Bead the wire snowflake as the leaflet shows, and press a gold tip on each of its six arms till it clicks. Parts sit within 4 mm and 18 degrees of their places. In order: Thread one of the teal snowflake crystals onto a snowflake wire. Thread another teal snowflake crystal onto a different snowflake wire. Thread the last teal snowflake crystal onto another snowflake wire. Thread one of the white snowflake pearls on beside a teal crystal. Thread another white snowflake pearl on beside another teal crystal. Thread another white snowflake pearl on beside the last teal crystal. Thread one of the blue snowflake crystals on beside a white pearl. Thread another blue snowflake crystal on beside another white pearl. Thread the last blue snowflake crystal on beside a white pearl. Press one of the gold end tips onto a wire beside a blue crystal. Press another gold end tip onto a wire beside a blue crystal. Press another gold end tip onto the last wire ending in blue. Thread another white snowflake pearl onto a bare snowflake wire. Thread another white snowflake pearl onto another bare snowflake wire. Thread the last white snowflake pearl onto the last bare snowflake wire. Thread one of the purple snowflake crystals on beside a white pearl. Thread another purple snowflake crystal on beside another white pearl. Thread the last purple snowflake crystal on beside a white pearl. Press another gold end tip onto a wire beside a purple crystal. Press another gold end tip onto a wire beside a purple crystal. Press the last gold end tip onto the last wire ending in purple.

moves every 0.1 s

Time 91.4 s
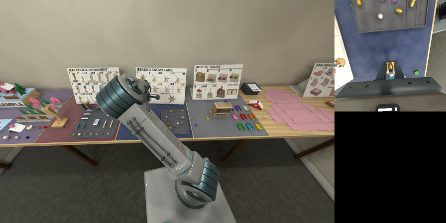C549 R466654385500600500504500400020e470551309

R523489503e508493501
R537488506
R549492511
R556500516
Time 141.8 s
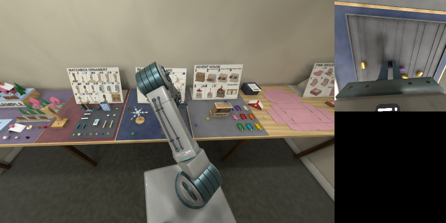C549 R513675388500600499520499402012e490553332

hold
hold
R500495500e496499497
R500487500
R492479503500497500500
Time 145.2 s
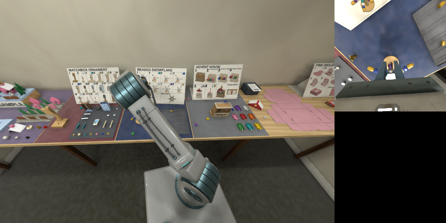C549 R453654393500600500589500454021e474554319

R501498500
R503492504
R507486507
R520487505500497500500
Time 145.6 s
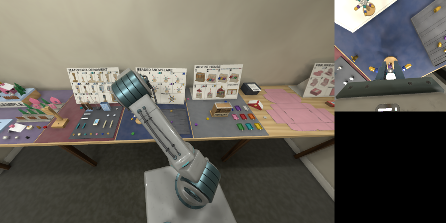C549 R455651395500600500589500454021e476553319

R534492499500493500500
R549502492500488500500
R558511486500483500500
R560518482500481500500
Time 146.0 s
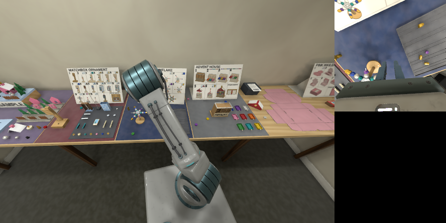C549 R477653391500600500596500473021e485545319

R560521481500481499500e526486503
R558523480500481499500e524490506
R554524481500481500500
R546522484500482500500
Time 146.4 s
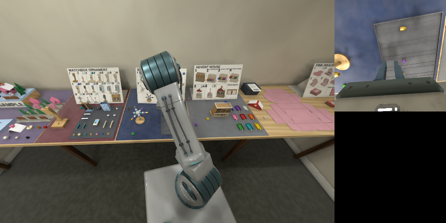C549 R500663383500600500600500501021e497540322

R537519488500485499500
R524514493500489499500
R515510496500494500500
R507505498500497500500
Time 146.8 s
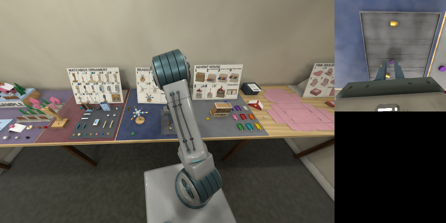C549 R510669380500600500599500515021e504540326

hold
hold
hold
hold
R501504500500503500500
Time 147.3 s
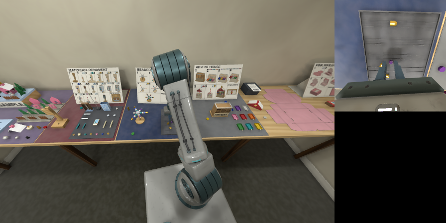C549 R510669380500600500599500515021e504540327

R502508499500504500500
R502512500500503500500
R501513500
R500511500
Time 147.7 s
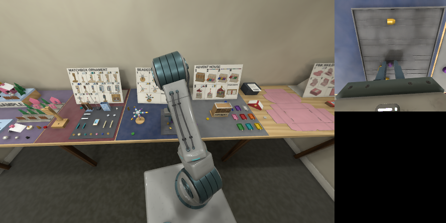C549 R511674380500600500599500511021e503543330

R500508500
hold
hold
hold
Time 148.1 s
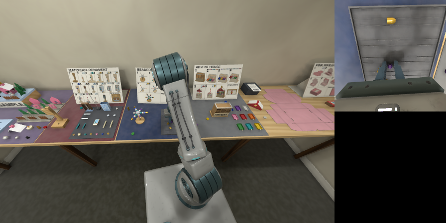C549 R511675380500600500599500511021e503544331

R500500500500500500489
hold
hold
hold
R500498500
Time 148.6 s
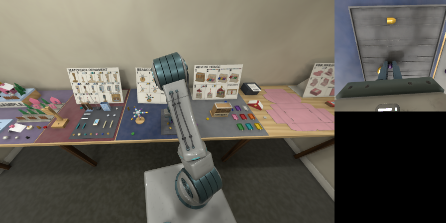C549 R511675380500600500599500511013e503544331

R500492499
R498483499
R489471500500496500500
R477462501500490500500
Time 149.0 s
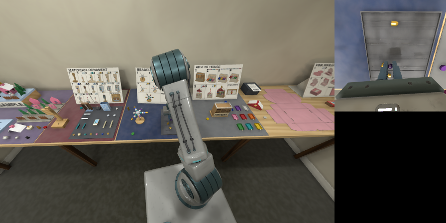C549 R507666380500600500599500516013e503540326

R463461502500483500500
R452466502499478500500
R445473502499474500500
R442477502500473500500e484500488
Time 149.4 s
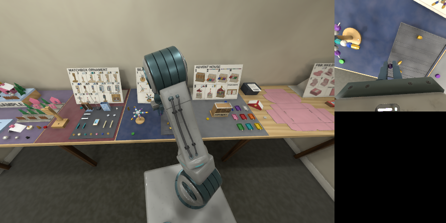C549 R487652381500600500588500547013e500536317

R440481502500472500500
R439485502500472500500
R438489503500473500500
R438491503500473501500
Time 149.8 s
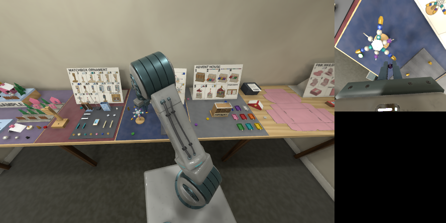C549 R460646382501600500562499579013e493538315

R438494503500473501500
R439498503501473501500
R444504503501473500500
R453509503500473500500
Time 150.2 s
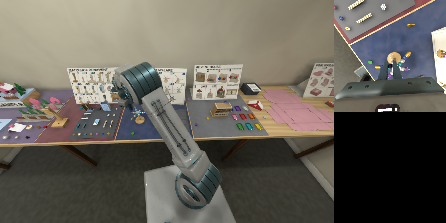C549 R436646383501600500525499597013e484546319

R470516503500475501500
R486521502500479501500
R499518501500485501500
R505512501500491500500
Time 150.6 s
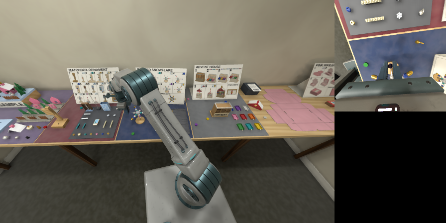C549 R430654384500600500498500600013e480553324

R505506500500496500500
hold
hold
hold
R502500500
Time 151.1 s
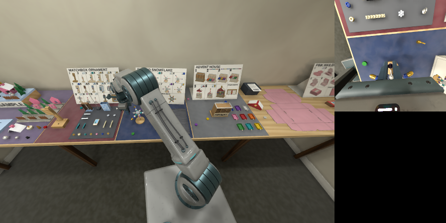C549 R431655384500600500496500600013e480553325

R503500500
R505500500
R507500500
R510499500e502496496
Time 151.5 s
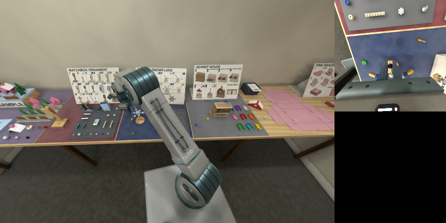C549 R433655384500600500496500600013e481552325

R512499500e503495496
R511500500
R509500501
R505500500
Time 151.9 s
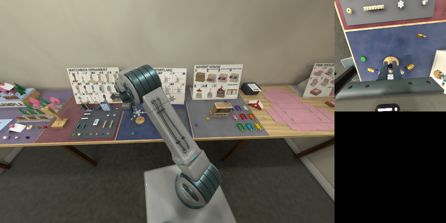C549 R437654384500600500496500600013e483550324

hold
hold
hold
R500500500500500500515
R500500500500500500508
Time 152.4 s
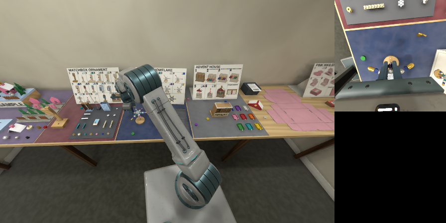C549 R438654384500600500496500600024e483550324

hold
hold
R500495500
R500487500
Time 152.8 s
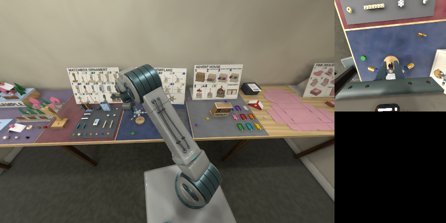C549 R438654384500600500496500600021e483550324

R509482498501501500500
R524483493500503500500
R541489488500506500500
R554497486500509500500
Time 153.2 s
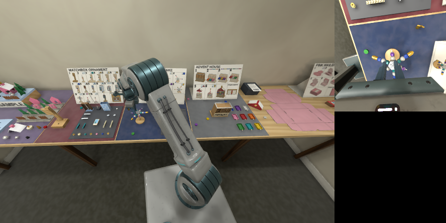C549 R447648381500600501501499600021e490542319

R562505483500510500500
R564511483500510500500
R564515483500511500500
R562518483499511500500
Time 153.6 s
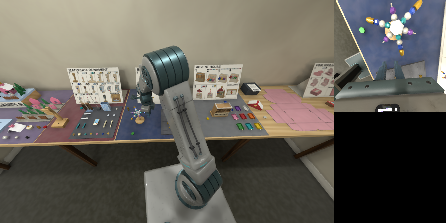C549 R474652374500600501516499599021e502534315

R561520484499511499500
R559523485500511499500
R551524486500510500500e511500507
R540524489500509500500e507504510
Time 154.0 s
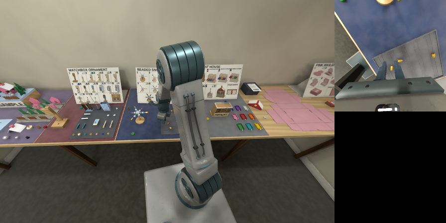C549 R498661368500600500531500595021e509532316

R528521493500507499500e505506512
R516517495500504499500
R508510497500502500500
R503504499
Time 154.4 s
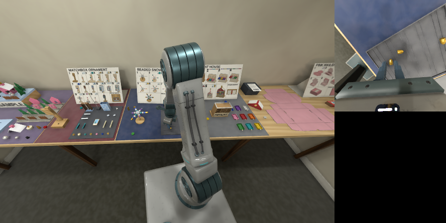C549 R507668365500600500538500592021e511534320

hold
hold
R500504501
R501508501
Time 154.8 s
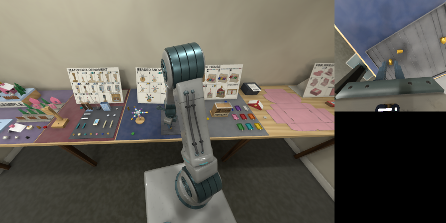C549 R507669366500600501538499592021e511534321

R501512500
R501513500
R500511500
R500508500
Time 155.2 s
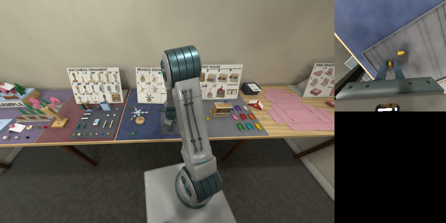C549 R507674366500600500538500592021e511537325

hold
hold
hold
R500500500500500500488
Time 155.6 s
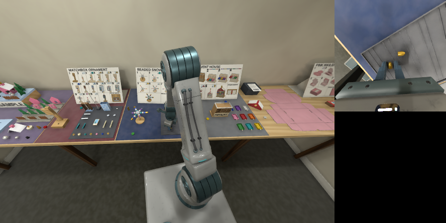C549 R507675366500600501538499592021e511538326

hold
hold
hold
R500495500
R500487500
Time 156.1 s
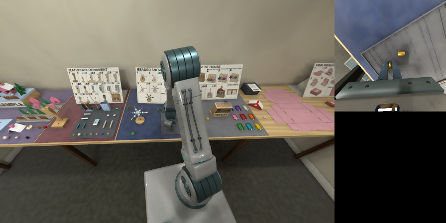C549 R507675366500600500538500592012e511537325

R491477502
R477468505500498500500
R461464508500495500500
R450466510499493499500
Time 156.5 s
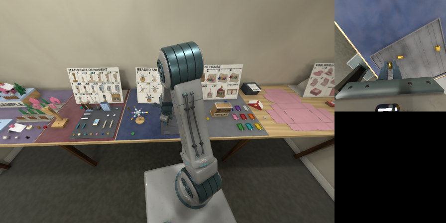C549 R498662368500600501535499594012e509532316

R443471512499492500500
R440475514500491500500
R439477514500491500500
R438480514500491501500e476510502
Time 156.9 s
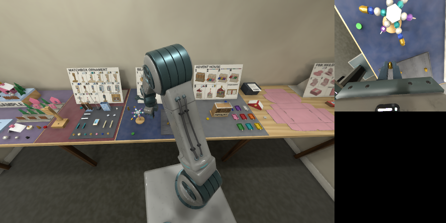C549 R473650373501600500523500597012e501534314

R437484514500490501500
R437487514500490500500
R438492515500491500500
R441499515500491501500
